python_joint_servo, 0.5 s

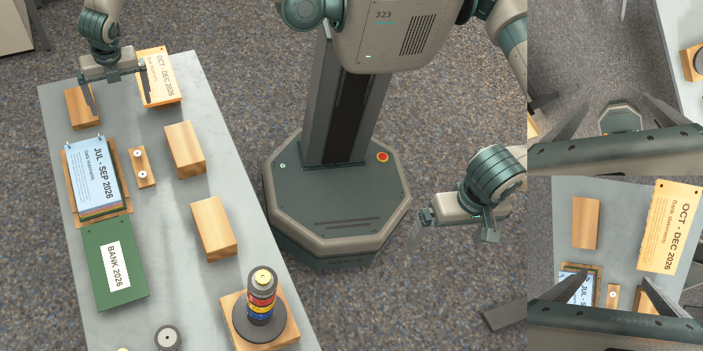R joints 29 137 -83 118 120 -39 -43, 117 -698 919, 1 0 -100, -21 98 0, 128. L joints 85 6 -62 79 79 -115 70, 639 -27 1026, 0 0 -100, 0 -100 0, 128. Torso joints 655. Base. Camera 1058 -482 1986, -54 10 -84, 12 99 4
right.servo_j([0.505, 2.396, -1.450, 2.057, 2.097, -0.681, -0.752])
right.gripper.move(0.128)
left.servo_j([1.485, 0.096, -1.090, 1.374, 1.379, -2.014, 1.213])
left.gripper.move(0.128)
torso.move(0.655)
base.move(0.000, 0.000, 0.000)

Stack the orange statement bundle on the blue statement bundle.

right.servo_j([0.570, 2.565, -1.699, 2.232, 2.032, -0.559, -0.852])
left.servo_j([1.485, 0.095, -1.091, 1.370, 1.377, -2.012, 1.211])
